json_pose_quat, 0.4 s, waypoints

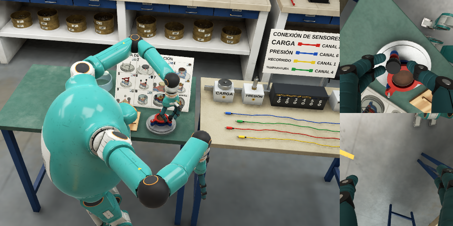R 297 -383 162, 0 0 -100, 0 100 0, 126, tips 0 -75 146, 12 74 147, -12 74 147. L 401 72 87, 0 0 -100, -98 -19 0, 35, tips 0 26 146, 12 -25 147, -12 -26 147. Base. Camera -185 -1083 1260, 34 67 -66, 91 -42 4
{"right": {"position": [0.297, -0.383, 0.162], "rotation": [0.002, 0.001, -1.000, -0.001], "gripper": 0.126, "thumb": [0.000, -0.075, 0.146], "index": [0.012, 0.074, 0.147], "middle": [-0.012, 0.074, 0.147]}, "left": {"position": [0.401, 0.072, 0.087], "rotation": [0.000, -0.770, 0.638, 0.001], "gripper": 0.035, "thumb": [0.000, 0.026, 0.146], "index": [0.012, -0.025, 0.147], "middle": [-0.012, -0.026, 0.147]}, "base": [0.000, 0.000, 0.000]}

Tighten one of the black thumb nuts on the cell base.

{"right": {"position": [0.297, -0.384, 0.161]}, "left": {"position": [0.403, 0.072, 0.087], "rotation": [0.000, -0.964, 0.264, 0.001], "gripper": 0.037, "thumb": [0.000, 0.027, 0.146], "index": [0.012, -0.026, 0.147]}}
